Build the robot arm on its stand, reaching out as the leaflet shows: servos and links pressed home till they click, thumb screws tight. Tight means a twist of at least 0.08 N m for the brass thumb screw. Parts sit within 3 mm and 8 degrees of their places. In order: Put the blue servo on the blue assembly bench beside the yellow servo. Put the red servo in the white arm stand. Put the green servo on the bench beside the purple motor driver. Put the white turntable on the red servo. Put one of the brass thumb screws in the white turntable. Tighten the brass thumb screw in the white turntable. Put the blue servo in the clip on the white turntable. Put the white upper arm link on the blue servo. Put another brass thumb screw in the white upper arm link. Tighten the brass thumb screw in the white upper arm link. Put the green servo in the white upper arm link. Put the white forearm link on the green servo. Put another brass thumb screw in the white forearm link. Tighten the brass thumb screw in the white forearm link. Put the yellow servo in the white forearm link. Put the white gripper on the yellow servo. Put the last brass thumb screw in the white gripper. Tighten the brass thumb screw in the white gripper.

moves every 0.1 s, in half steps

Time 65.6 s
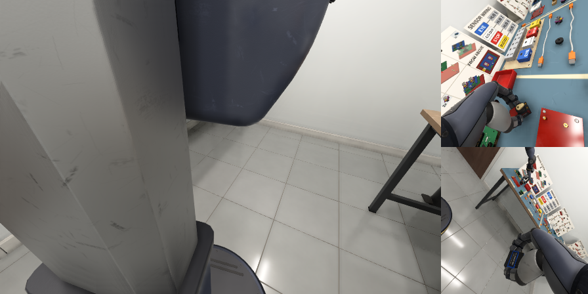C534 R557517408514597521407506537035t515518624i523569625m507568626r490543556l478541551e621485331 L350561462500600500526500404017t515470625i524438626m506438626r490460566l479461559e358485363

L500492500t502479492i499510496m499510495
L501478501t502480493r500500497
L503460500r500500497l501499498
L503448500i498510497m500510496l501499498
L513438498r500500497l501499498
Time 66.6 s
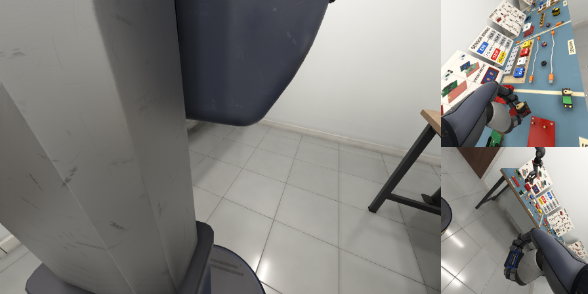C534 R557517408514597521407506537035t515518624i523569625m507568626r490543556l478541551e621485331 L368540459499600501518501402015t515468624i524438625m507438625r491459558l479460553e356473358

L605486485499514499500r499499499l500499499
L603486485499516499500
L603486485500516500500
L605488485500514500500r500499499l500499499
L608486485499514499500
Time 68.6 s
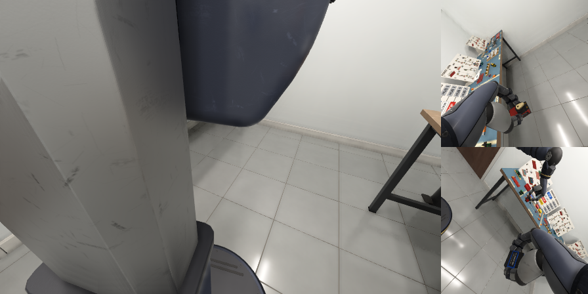C534 R557517408514597521407506537035t515518624i523569625m507568626r490543556l478541551e621485331 L459528447500600500475500403015t515468624i524438625m507438625r490458556l478458551e384507391

hold
hold
B500500496
B500500490
L501498499 B500500486
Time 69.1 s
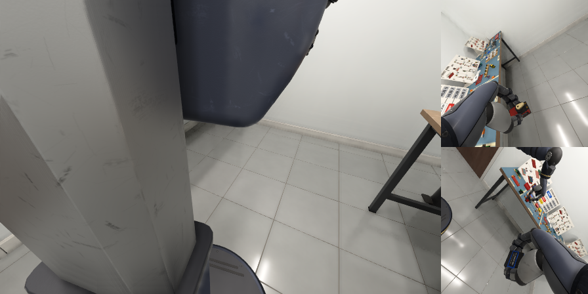C534 R559517407515597520408506538035t515518624i523569625m507568626r490543556l478541551e622485330 L461528447500600500473500404015t515468624i524438625m507438625r490458556l478458551e385507392

hold
B502500497
B506500500
B511500500
B516500501
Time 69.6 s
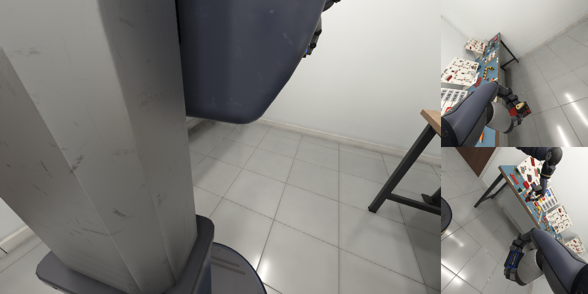C534 R561517409515597520408506539035t515518624i523569625m507568626r490543556l478541551e623485330 L465527450500600500472500404015t515468624i524438625m507438625r490458556l478458551e388507396

B520500501
B524500500
B529500500
B533500500
B536500500
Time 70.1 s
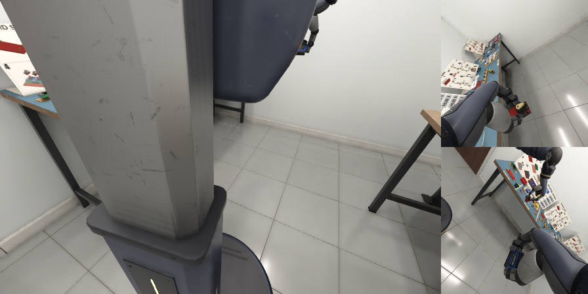C534 R565517422515597520408506539035t515518624i523569625m507568626r490543556l478541551e627485344 L468527463500600500472500404015t515468624i524438625m507438625r490458556l478458551e392507410

B540500499
B545500499
B548500500
B551500500
B554500500
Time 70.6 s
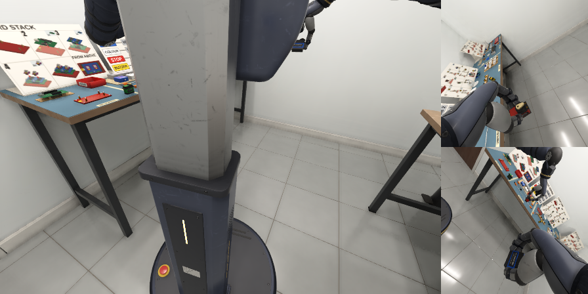C534 R574517449515597520408506539035t515518624i523569625m507568626r490543556l478541551e634485368 L477528491500600500472500404015t515468624i524438625m507438625r490458556l478458551e399507434

B557500499
B560500499
B563500500
B565500500
B567500500
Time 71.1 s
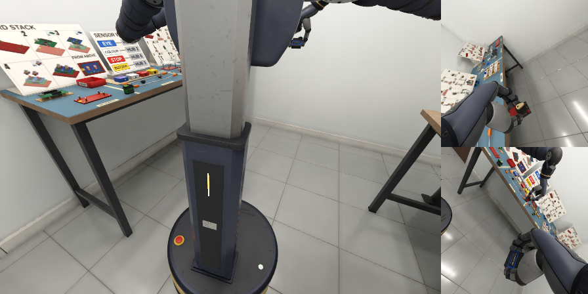C534 R584517482515597520408506540035t515518624i523569625m507568626r490543556l478541551e644485400 L487528524500600500472500404015t515468624i524438625m507438625r490458556l478458551e409507467

B569500499
B570500499
B571500499
B572500500
B573500500
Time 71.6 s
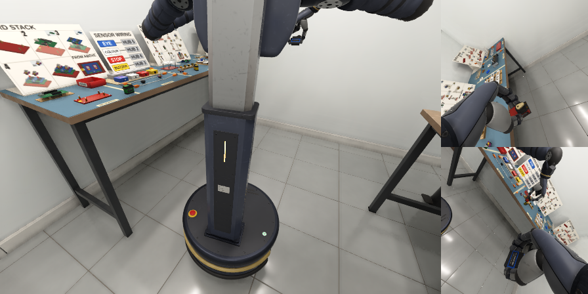C534 R596517520515597520408506540035t515518624i523569625m507568626r490543556l478541551e656485438 L499528562500600500471500404015t515468624i524438625m507438625r490458556l478458551e420507505

B573500500
B574500499
B574500499
B573500499
B572500500
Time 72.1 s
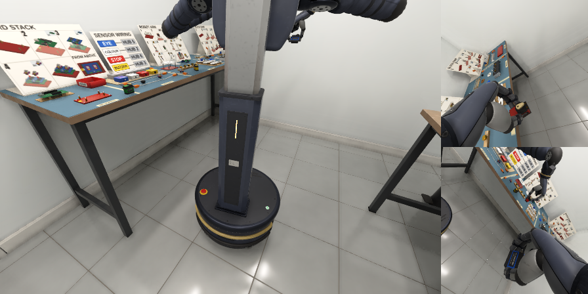C534 R608517560515597520409506540035t515518624i523569625m507568626r490543556l478541551e668485477 L511528602500600500471500404015t515468624i524438625m507438625r490458556l478458551e433507544

B571500500
B570500500
B568500499
Rt502517497 B567500499
B565500500
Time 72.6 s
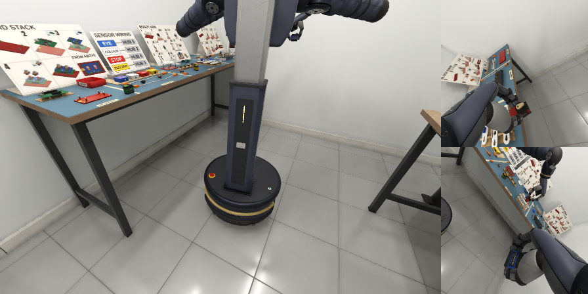C534 R618517593515597520409506540035t515518624i523569625m507568626r490543556l478541551e679485513 L522528635500600500471500404015t515468624i524438625m507438625r490458556l478458551e444507582

B562500500
B560500499
B557500499
B554500500
B551500500
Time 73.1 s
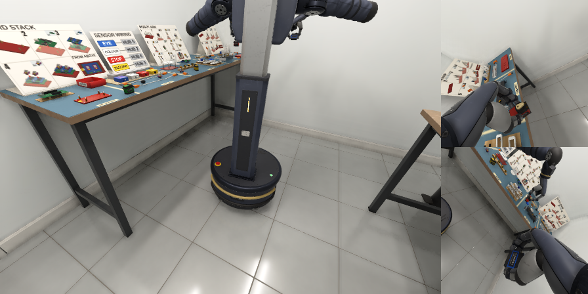C534 R629517627515597520409506540035t515518625i523569625m507568626r490543556l478541551e689485545 L532528669500600500471500404015t515468624i524438625m507438625r490458556l478458551e454507613

B548500500
B544500500
B540500500
B536500499
B532500499
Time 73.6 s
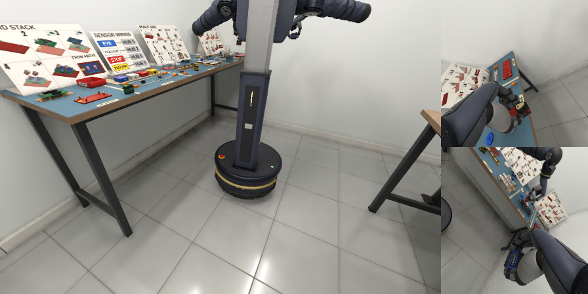C534 R635517647515597520409506540035t515518625i523569625m507568626r490543556l478541551e696485567 L539528689500600500471500404015t515468624i524438625m507438625r490458556l478458551e461507636

B528500500
B524500500
B520500500
B515500500
B511500500
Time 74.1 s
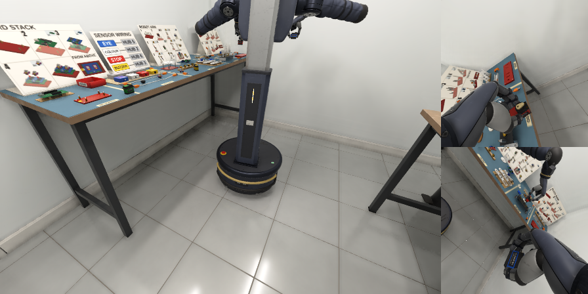C534 R639517660515597520409506540035t515518625i523569625m507568626r490543556l478541551e700485579 L543528702500600500471500404015t515468624i524438625m507438625r490458556l478458551e465507648

B506500500
B502500501
B500500505
B500500512
B500500520
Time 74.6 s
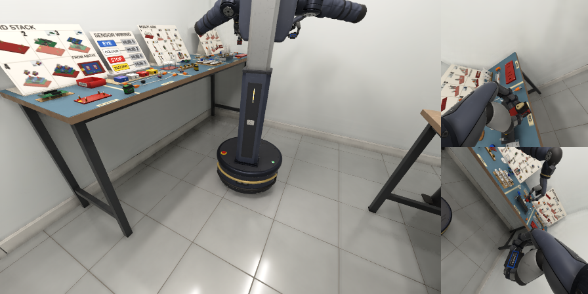C534 R637517662515597521408506538035t515518625i523569625m507568626r490543556l478541551e700485583 L540527702500600500473500404015t515468624i524438625m507438625r490458556l478458551e464507648

R497500503 B500500528
L497500500 B500500535
B500500541
B500500547
L499500499 B500500553
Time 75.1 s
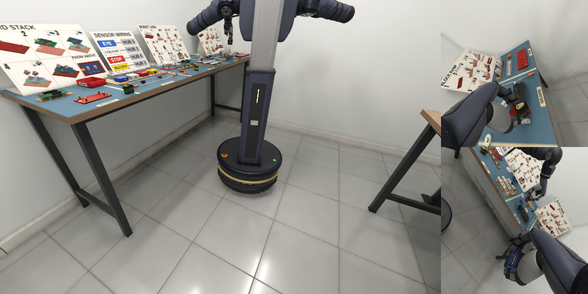C534 R620517672511597522403506524035t515518625i523569625m507568626r490543556l478541551e695485602 L517528697500600500488500401015t515468624i524438625m507438625r490458556l478458551e452507633

L497500500 B500500559
B500500564
R497498500 B500500568
B500500571
B500500575
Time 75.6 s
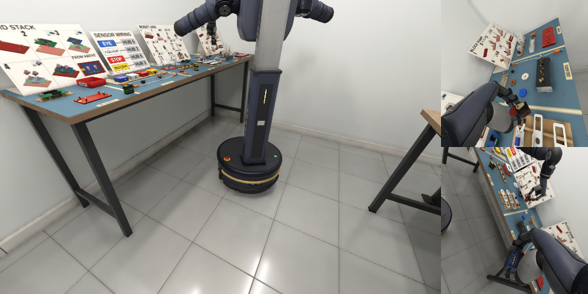C534 R588517683505597525400506498035t515518625i523569625m507568626r490543556l478541551e679485634 L483528681500600500514500401015t515468624i524438625m507438625r490458556l478458551e436507603

B500500578
B500500580
B500500581
B500500582
R500500497 L500498497 B500500582
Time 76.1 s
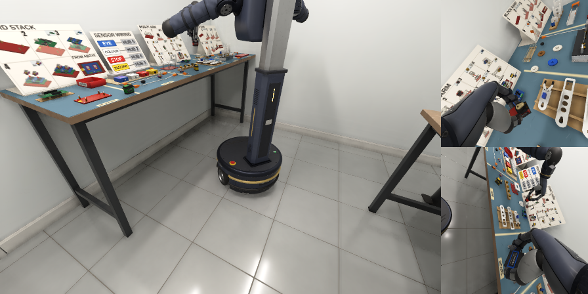C534 R548517685497597525406506467035t515518625i523569625m507568626r490543556l478541551e650485666 L448528650500600500544500410015t515468624i524438625m507438625r490458556l478458551e428507562

B500500581
Lm499509497r500499500 B500500579
B500500577
B500500574
B500500570
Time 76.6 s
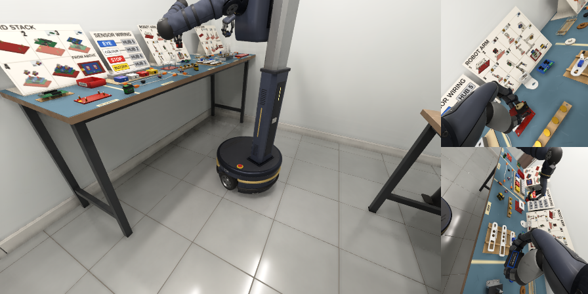C534 R511517675490597523420506441035t515518625i523569625m507568626r490543556l478541551e613485688 L426528612500600500569500427015t515468624i524438625m506438626r490457556l478458551e433507522

Rt500516497i499491497m500492497 L501500501 B500500566
B500500562
B500500557
R501498501 B500500551
L500498500499500501500 B500500545
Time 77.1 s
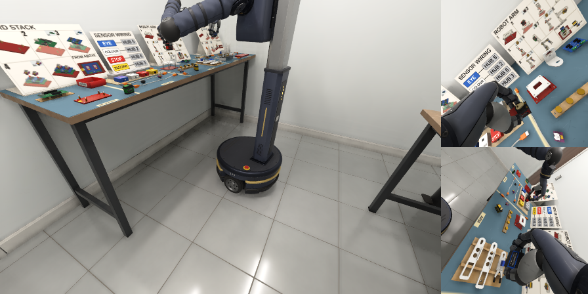C534 R486517661485597520435506424035t515518624i523568625m507568626r490543556l478541551e582485696 L418528580500600500583500444015t515468624i524438625m506438626r490457556l478458551e445507493

L501498501 B500500538
R501500501 B500500531
B500500524
R503500503 B500500517
L500500503 B500500510
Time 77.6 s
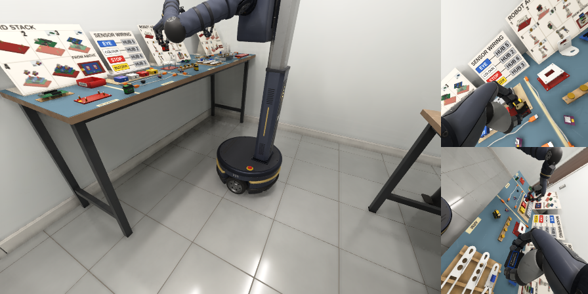C534 R476517653483597519443506418035t515518624i523568625m507568626r490543556l478541551e567485697 L416528566500600500588500453015t515468624i524438625m506438626r490457556l478458551e453507481

hold
Rt502517497
hold
hold
hold
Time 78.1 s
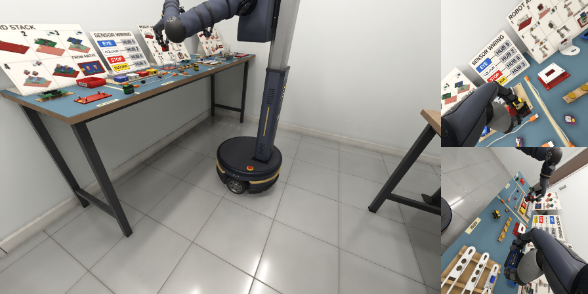C534 R476517653483597519443506418035t515518625i523568625m507568626r490543556l478541551e566485697 L416528566500600500588500453015t515468624i524438625m506438626r490457556l478458551e453507480

R500508492499490504500
R501516484498482509500
R499522480498476511500
R497526476498470514500
R494530471498464517500
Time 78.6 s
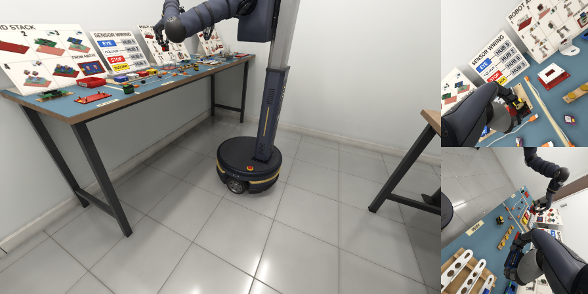C534 R476522648472595513458500409035t515518625i523569625m507568626r490543556l478541551e567489697 L416528566500600500588500453015t515468624i524438625m506438626r490457556l478458551e453507480

R494534465497460519500
R494538465495458520500
R495540466495456520500t501518497m499492497 Lt501481494m500509496
R497540465498456520500t501517497
R495540463498456520500
